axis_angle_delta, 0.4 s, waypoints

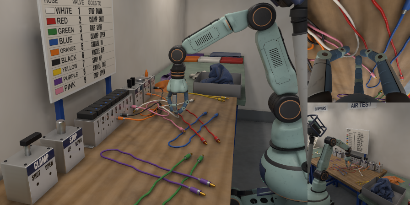R 421 46 47, 0 0 -100, -82 57 1, 21, tips 0 -34 147, 11 6 147, -9 5 147. Base. Camera 179 1203 461, 28 -91 -30, -96 -29 -1

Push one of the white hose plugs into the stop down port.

position: 0.0 0.0 -3.2; rotation: -0.07 -0.26 0.96 0.3; gripper: 2.2; index: 0.0 0.0 0.0; middle: 0.0 0.0 0.0
base: 0.0 0.0 0.0
